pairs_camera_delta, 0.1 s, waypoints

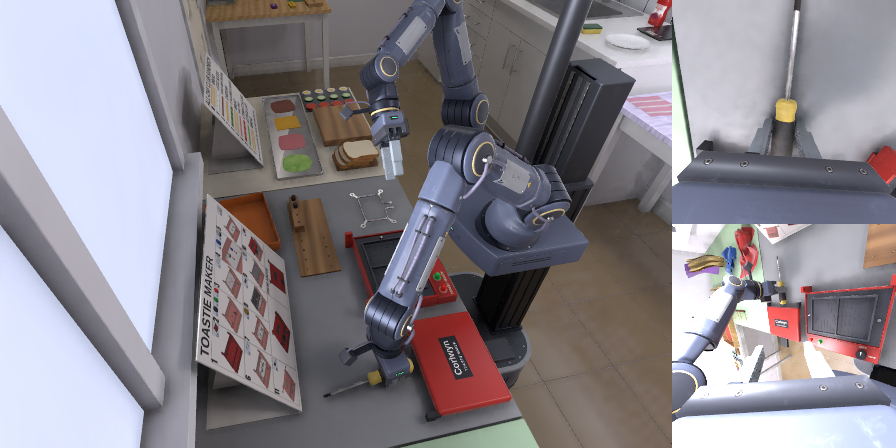R 129 -115 927, 15 99 -2, -14 4 99, 56. L 109 322 903, 7 71 70, -33 -64 69, 33. Base. Camera 1691, -1 -73 -69

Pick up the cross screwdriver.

R: position x=+0 y=+0 z=+0 rotation rx=+0.1 ry=-0.4 rz=+0.0 | L: position x=+0 y=+0 z=+0 rotation rx=+0.0 ry=-0.2 rz=-0.2 grip=-33 | base forward=+0 left=+0 turn_left=+0.0
